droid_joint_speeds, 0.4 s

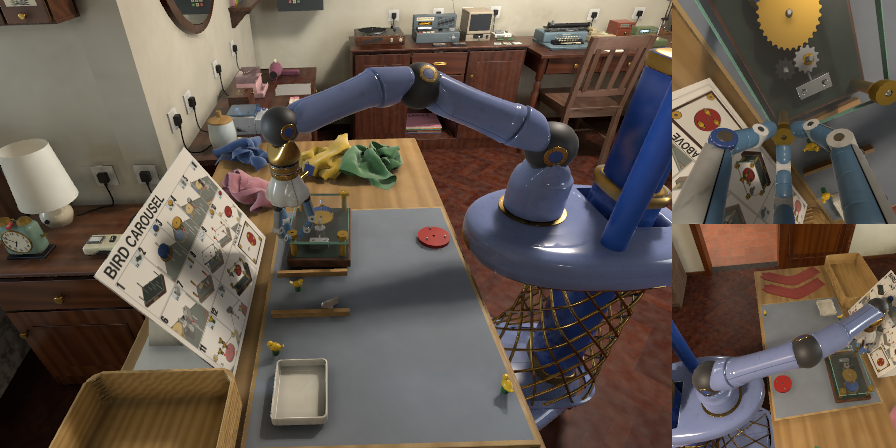R joints 12 63 57 55 -49 82 -89, 657 115 100, 0 0 -100, -52 86 0, 19, tips 0 -18 146, 15 8 146, -15 8 146. Torso joints 516. Base. Camera 556 849 648, 0 -81 -58, -100 2 -3

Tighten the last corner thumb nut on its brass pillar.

[-0.10, -0.13, -0.35, 0.01, 0.31, -0.12, 1.91, 0.98, 0.000, 0.000, 0.000, 0.000, 0.000, 0.000, 0.000, 0.000, 0.000, 0.000, 0.000, 0.000, 0.000]
